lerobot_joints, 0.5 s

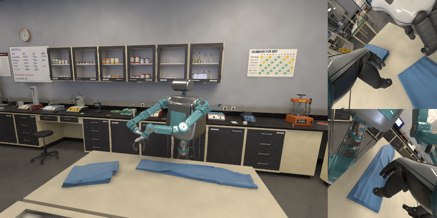R joints 55 31 -58 71 -82 87 91, 437 -152 191, -3 7 -100, -49 87 8, 44, tips 15 18 124, 21 76 125, 4 76 125. L joints 55 -5 -50 55 42 -63 -12, 540 -70 189, -3 5 -100, -59 80 6, 44, tips 15 -17 124, 21 -76 125, 4 -76 125. Torso joints 452. Base. Camera 1293 959 778, -70 -69 -18, -70 71 1
{"right_j1.pos": 54.7, "right_j2.pos": 30.8, "right_j3.pos": -57.9, "right_j4.pos": 71.2, "right_j5.pos": -81.7, "right_j6.pos": 87.5, "right_j7.pos": 90.6, "right_grip.pos": 45, "right_thumb_x.pos": 14.9, "right_thumb_y.pos": 17.6, "right_thumb_z.pos": 124.0, "right_index_x.pos": 20.8, "right_index_y.pos": 76.2, "right_index_z.pos": 125.1, "right_middle_x.pos": 4.2, "right_middle_y.pos": 76.0, "right_middle_z.pos": 124.9, "left_j1.pos": 54.6, "left_j2.pos": -5.0, "left_j3.pos": -50.3, "left_j4.pos": 55.2, "left_j5.pos": 41.8, "left_j6.pos": -62.7, "left_j7.pos": -11.7, "left_grip.pos": 46, "left_thumb_x.pos": 15.4, "left_thumb_y.pos": -17.1, "left_thumb_z.pos": 124.1, "left_index_x.pos": 21.1, "left_index_y.pos": -76.3, "left_index_z.pos": 125.3, "left_middle_x.pos": 4.2, "left_middle_y.pos": -76.5, "left_middle_z.pos": 125.2, "t1.pos": 451.8, "forward.pos": 0.0, "left.pos": 0.0, "turn_left.pos": 0.0}

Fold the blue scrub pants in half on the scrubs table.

{"right_j1.pos": 56.3, "right_j2.pos": 32.7, "right_j3.pos": -60.5, "right_j4.pos": 74.0, "right_j5.pos": -79.9, "right_j6.pos": 85.2, "right_j7.pos": 91.5, "right_grip.pos": 46, "right_thumb_x.pos": 15.1, "right_thumb_y.pos": 17.4, "right_thumb_z.pos": 124.0, "right_index_x.pos": 20.8, "right_index_y.pos": 76.3, "right_index_z.pos": 125.1, "right_middle_x.pos": 4.3, "right_middle_y.pos": 76.0, "right_middle_z.pos": 124.9, "left_j1.pos": 52.9, "left_j2.pos": -5.5, "left_j3.pos": -46.9, "left_j4.pos": 58.4, "left_j5.pos": 37.7, "left_j6.pos": -64.9, "left_j7.pos": -12.1, "left_grip.pos": 46, "left_thumb_x.pos": 15.3, "left_thumb_y.pos": -17.2, "left_thumb_z.pos": 124.1, "left_index_x.pos": 21.2, "left_index_y.pos": -76.4, "left_index_z.pos": 125.3, "left_middle_x.pos": 4.1, "left_middle_y.pos": -76.8, "left_middle_z.pos": 125.2, "t1.pos": 401.1, "forward.pos": 0.0, "left.pos": 0.0, "turn_left.pos": 0.0}
